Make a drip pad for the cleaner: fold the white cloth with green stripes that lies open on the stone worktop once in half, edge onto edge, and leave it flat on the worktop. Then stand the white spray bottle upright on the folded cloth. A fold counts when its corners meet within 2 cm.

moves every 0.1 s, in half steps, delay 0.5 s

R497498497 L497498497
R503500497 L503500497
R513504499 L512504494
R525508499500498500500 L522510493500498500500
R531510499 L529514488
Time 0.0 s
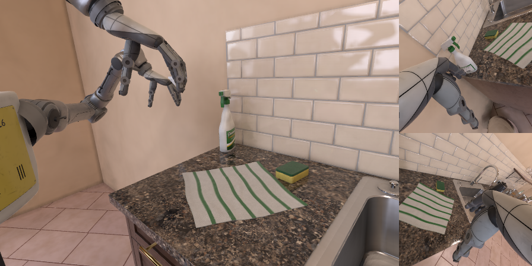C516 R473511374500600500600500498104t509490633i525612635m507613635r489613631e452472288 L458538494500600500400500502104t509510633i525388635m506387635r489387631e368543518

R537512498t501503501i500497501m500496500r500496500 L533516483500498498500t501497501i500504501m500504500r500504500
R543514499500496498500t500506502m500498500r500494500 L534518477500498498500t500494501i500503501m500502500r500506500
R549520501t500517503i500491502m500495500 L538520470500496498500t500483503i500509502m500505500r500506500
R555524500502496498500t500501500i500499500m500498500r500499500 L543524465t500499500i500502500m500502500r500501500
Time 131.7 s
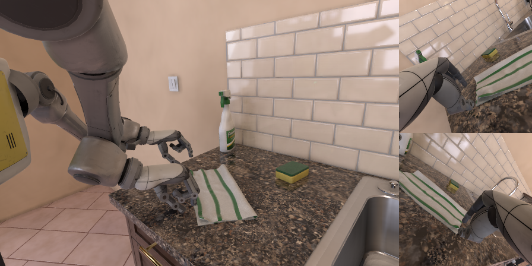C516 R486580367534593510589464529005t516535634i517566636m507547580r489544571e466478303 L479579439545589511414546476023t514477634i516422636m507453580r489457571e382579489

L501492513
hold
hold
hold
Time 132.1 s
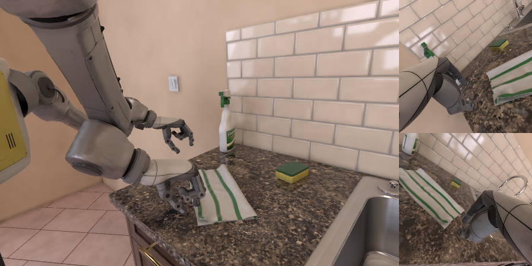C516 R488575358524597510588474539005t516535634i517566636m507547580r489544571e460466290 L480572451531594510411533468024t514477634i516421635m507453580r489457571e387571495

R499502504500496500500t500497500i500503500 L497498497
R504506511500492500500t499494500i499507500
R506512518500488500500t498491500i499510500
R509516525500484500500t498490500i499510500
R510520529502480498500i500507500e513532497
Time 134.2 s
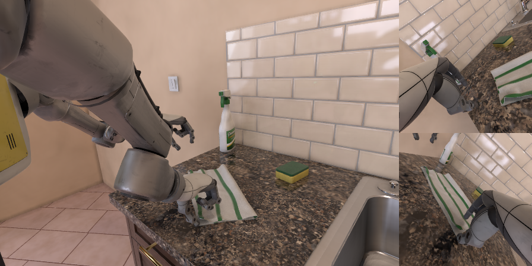C516 R495588370518597518567474569024t514523634i516579636m507547580r489544571e464485281 L480571453529595511411531466024t514477634i516421635m507453580r489457571e388570497

R519490523e505508515 L535538455497522505500
R518496522e508510518 L526534467497518503500t500499500
R511506517500500500500e508512518 L515532477497512503500
R503510505e506516510 L505526489
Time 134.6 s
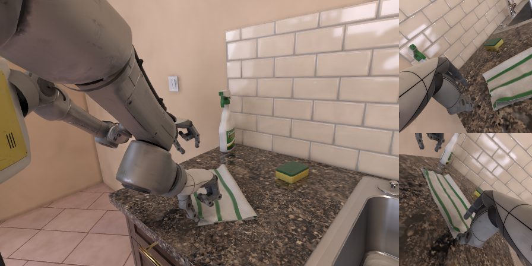C516 R496585370516597517567476570024t514523634i516578636m507547580r489544571e464482282 L486575447526596508407528475024t514477634i516422635m507453580r489457571e393570495

R497514497e504520499 L497522495
R494512492e502524490 L492516498
R490512490e502528484 L492514500
R490512490e500528482 L491512502
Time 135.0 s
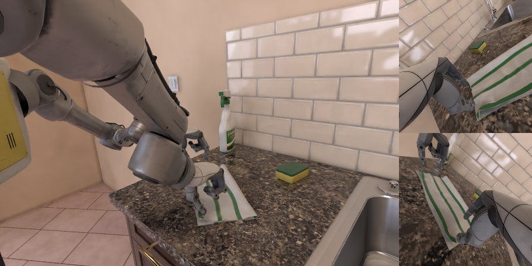C516 R500584375516597517567477570023t514523634i516578636m507547580r489544571e465482284 L493583439523597503404523488023t514477634i516422635m507453580r489457571e398571492

R494508490e500522484 L492508500
R494508492e500516490 L494506501
R495504495e501510496 L496502499
Re502506500
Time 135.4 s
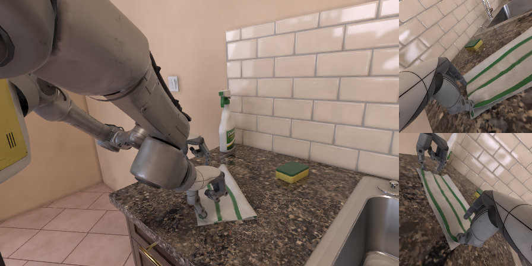C516 R499587375516597517567477570023t514524634i516578636m507547580r489544571e465485284 L493587438523597502403523489023t514476634i516422635m507453580r489457571e396573491

Rt500499500 L498500500
Rt500498500
hold
R498498500t500497500 L498496498
